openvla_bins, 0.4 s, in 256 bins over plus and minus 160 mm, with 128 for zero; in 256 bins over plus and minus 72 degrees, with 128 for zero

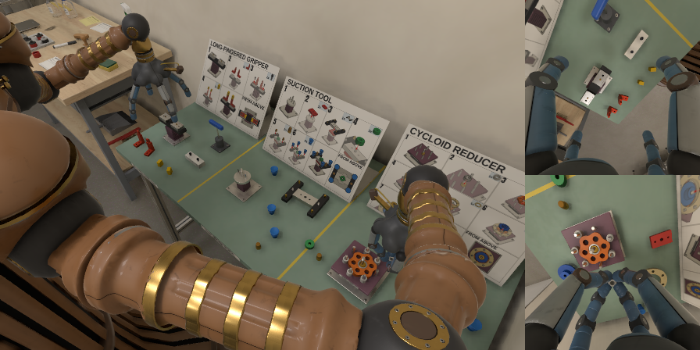R 331 213 832, 6 68 73, 95 18 -26, 10, tips 0 -14 179, 13 0 179, 0 16 179, -16 0 179. L -377 -265 1211, 5 68 73, 59 57 -57, 195, tips 0 110 179, 110 0 179, 0 -110 179, -110 0 179. Base. Camera 900, -6 -68 -73

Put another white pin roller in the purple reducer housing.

86 105 156 129 133 134 0 128 128 128 128 128 128 128 128 128 128 128 128 128 128 128 128 128 128 255 128 128 128 128 128 128 128 128 128 128 128 128 128 128 128
